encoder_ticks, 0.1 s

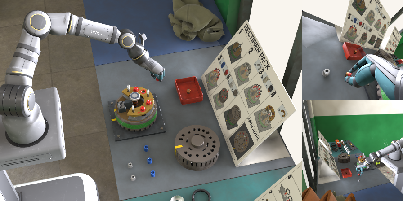R joints 109 -59 115 94 30 35 61, 561 146 27, 13 12 -99, 67 -74 0, 4, tips 13 27 104, 13 51 105, 5 37 57. Torso joints 494. Base. Camera 315 -1001 1279, 12 64 -76, 98 -21 -2
3284,1372,3353,3114,2392,2447,2740,4,13,27,104,13,51,105,5,37,57,494,0,0,2048

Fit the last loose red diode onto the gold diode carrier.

3315,1368,3369,3056,2347,2508,2662,0,13,31,103,14,45,104,5,37,58,494,0,0,2048
